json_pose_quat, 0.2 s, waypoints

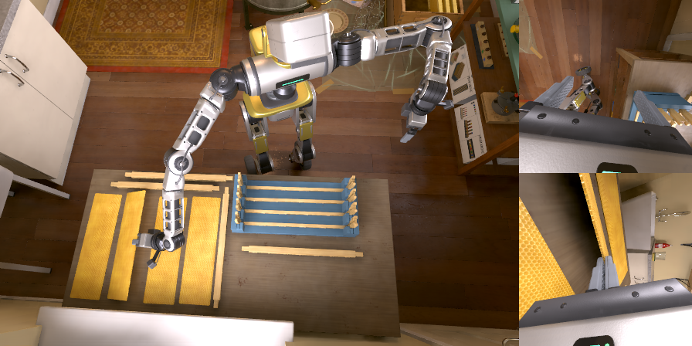R 401 -720 64, -30 -81 -50, -17 -47 86, 2. L 329 360 251, 0 0 -100, 87 -50 0, 110. Base. Camera 701 -254 1293, -33 6 -94, 29 96 -5
{"right": {"position": [0.401, -0.720, 0.064], "rotation": [0.491, 0.854, -0.149, -0.088], "gripper": 0.002}, "left": {"position": [0.329, 0.360, 0.251], "rotation": [0.000, 0.865, 0.501, -0.001], "gripper": 0.110}, "base": [0.000, 0.000, 0.000]}

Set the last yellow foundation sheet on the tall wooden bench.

{"right": {"position": [0.401, -0.720, 0.063], "rotation": [0.490, 0.854, -0.149, -0.087], "gripper": 0.038}, "left": {"position": [0.328, 0.360, 0.250]}}
